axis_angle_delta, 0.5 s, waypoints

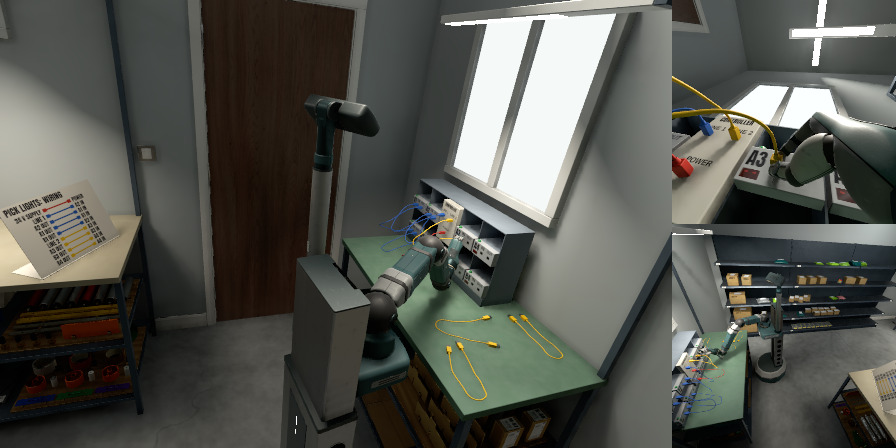R 745 386 225, 84 54 5, 1 -11 99, 0, tips 16 36 125, 16 56 126, 6 45 63. Base. Camera -460 -672 918, 43 80 -41, 90 -43 10

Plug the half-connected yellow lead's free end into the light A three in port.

position: -0.4 0.2 0.1; rotation: 0.54 0.15 0.82 0.7; gripper: 0.0; thumb: 0.6 3.9 -2.1; index: 0.8 -3.8 -2.3; middle: 0.0 0.0 0.0
base: 0.0 0.0 0.0
